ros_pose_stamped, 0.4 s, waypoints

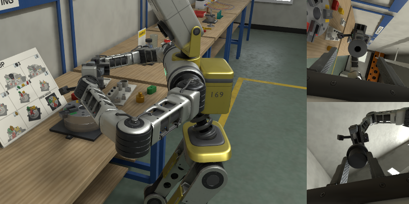R 382 -65 256, -4 98 18, -100 -5 0, 39. L 379 13 270, 4 -98 -18, 1 -18 98, 89. Base. Camera 210 1190 725, -4 -90 -43, -100 4 2
right_pose: {position: {x: 0.3825, y: -0.0653, z: 0.2560}, orientation: {x: -0.463, y: 0.443, z: 0.556, w: 0.530}}
right_gripper: {position: 0.0387}
left_pose: {position: {x: 0.3789, y: 0.0131, z: 0.2696}, orientation: {x: 0.766, y: 0.016, z: 0.015, w: 0.642}}
left_gripper: {position: 0.0893}
base: {forward: 0.0000, left: 0.0000, turn_left: 0.000}

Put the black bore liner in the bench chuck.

right_pose: {position: {x: 0.3825, y: -0.0655, z: 0.2566}, orientation: {x: -0.462, y: 0.442, z: 0.556, w: 0.531}}
right_gripper: {position: 0.0286}
left_pose: {position: {x: 0.3811, y: -0.0301, z: 0.2615}, orientation: {x: 0.766, y: 0.015, z: 0.016, w: 0.643}}
left_gripper: {position: 0.0620}
base: {forward: -0.0001, left: 0.0000, turn_left: 0.000}
